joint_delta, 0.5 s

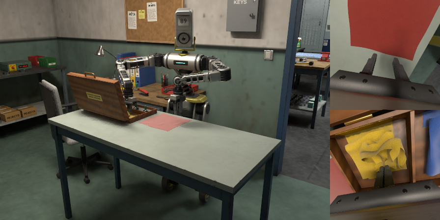R joints 82 55 -103 103 81 -68 59, 431 -249 28, 3 5 -100, -16 -99 -5, 2. L joints 86 39 -96 106 84 -82 -32, 423 136 94, 0 0 -100, -99 16 0, 44. Torso joints 459. Base. Camera 2037 950 680, -83 -47 -30, -49 87 -1

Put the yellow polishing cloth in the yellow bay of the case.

R475627542588509645463501 L500500500500500500500510 B500500500
